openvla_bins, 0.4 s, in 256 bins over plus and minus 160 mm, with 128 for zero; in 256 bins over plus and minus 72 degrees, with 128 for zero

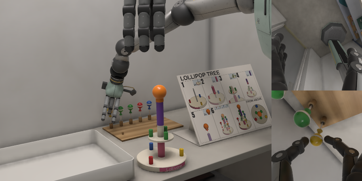R -118 86 1661, -23 85 48, -3 49 -87, 31, tips 0 -26 145, 23 102 129, 0 23 147, -23 103 129. L 24 -92 621, 5 97 23, 15 -24 96, 126, tips 0 76 145, 23 -74 147, 0 -74 147, -23 -74 147. Base. Camera 562, -4 -97 -23

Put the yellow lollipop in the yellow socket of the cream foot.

128 129 129 128 128 128 1 128 137 124 128 126 129 128 114 122 128 124 130 128 128 128 128 128 128 255 128 128 128 128 128 128 128 128 128 128 128 128 128 128 128
